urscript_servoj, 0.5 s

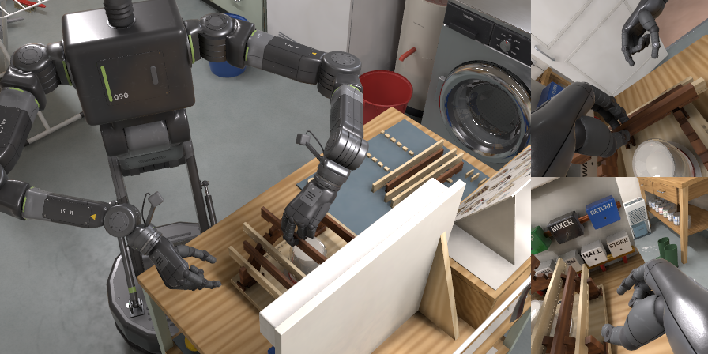R joints 77 27 -93 92 32 -28 120, 557 77 1008, 4 82 -57, 100 -5 0, 30, tips 15 16 124, 15 78 126, 7 44 74, -10 40 66, -21 39 60. L joints 80 54 -71 78 110 -66 -44, 550 270 1057, 5 -9 -99, -47 88 -10, 3, tips 15 -41 124, 24 -58 125, 6 -59 125, -10 -42 56, -22 -42 51. Torso joints 348. Base. Camera 1331 5 2107, -67 17 -72, 27 96 -2
servoj([1.3489, 0.4695, -1.6273, 1.6141, 0.5521, -0.4933, 2.1006]) # right
rq_move(175) # right
set_thumb([0.015, 0.016, 0.124]) # right
set_index([0.015, 0.078, 0.126]) # right
set_middle([0.007, 0.044, 0.074]) # right
set_ring([-0.010, 0.040, 0.066]) # right
set_little([-0.021, 0.039, 0.060]) # right
servoj([1.4036, 0.9496, -1.2472, 1.3607, 1.9257, -1.1519, -0.7677]) # left
rq_move(247) # left
set_thumb([0.015, -0.041, 0.124]) # left
set_index([0.024, -0.058, 0.125]) # left
set_middle([0.006, -0.059, 0.125]) # left
set_ring([-0.010, -0.042, 0.056]) # left
set_little([-0.022, -0.042, 0.051]) # left
set_torso([0.348])
set_base([0.000, 0.000, 0.0000])

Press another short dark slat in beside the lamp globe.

rq_move(174) # right
set_index([0.015, 0.079, 0.126]) # right
servoj([1.3783, 0.9048, -1.2458, 1.3166, 1.9232, -1.1521, -0.8128]) # left
rq_move(255) # left
set_thumb([0.017, -0.058, 0.117]) # left
set_index([0.022, -0.048, 0.122]) # left
set_middle([0.005, -0.052, 0.121]) # left
set_ring([-0.011, -0.043, 0.056]) # left
set_base([0.000, 0.000, -0.0001])
